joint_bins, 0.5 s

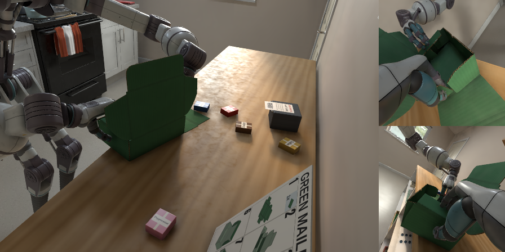R joints 34 38 -7 113 90 -67 -48, 614 -171 934, 17 45 -88, 30 82 48, 61, tips 22 21 153, 30 100 155, 6 104 154. L joints 86 38 -71 91 100 -63 -73, 720 44 891, 21 -12 -97, 35 94 -4, 0, tips 20 -47 152, 30 -63 155, 5 -64 152. Torso joints 477. Base. Camera 1086 -780 1416, -29 80 -52, 92 38 7

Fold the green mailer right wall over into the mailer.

128 128 128 128 128 128 128 70 130 152 123 128 115 125 128 125 126 128 128 128 128 128 128 128 0 128 128 128 128 128 128 128 128 128 128 128 128 128
